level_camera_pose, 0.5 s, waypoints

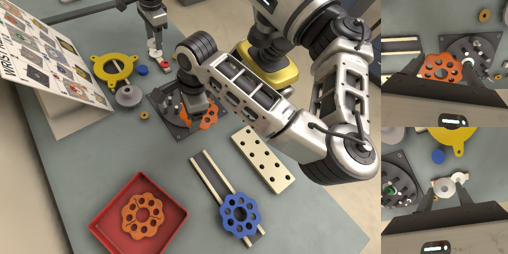R -89 449 563, 0 100 0, -56 0 83, 53. L 31 446 271, 0 100 0, -31 0 95, 91. Base. Camera 566, 7 89 45, 100 -8 0
R478612391500600500444500583053 L508612318500600500469500595091 B500500500

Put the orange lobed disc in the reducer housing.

R478612391500600500444500583043 L501615342500600500475500597082
